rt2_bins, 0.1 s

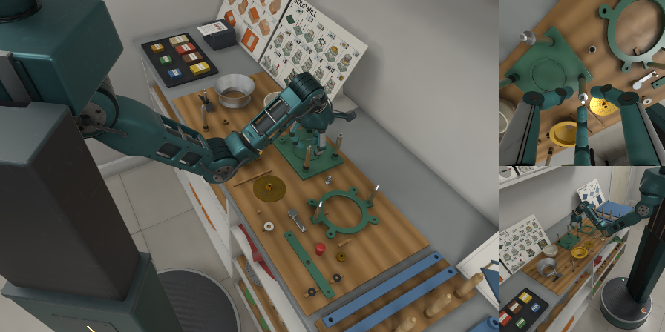R 378 -419 132, -2 -1 -100, -85 52 1, 33, tips 0 -25 153, 21 12 152, -22 13 152. Base. Camera -348 -338 864, 65 8 -76, 13 -99 0

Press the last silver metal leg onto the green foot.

0 129 132 134 129 128 130 199 128 128 128 128 128 128 128 128 128 128 128 128
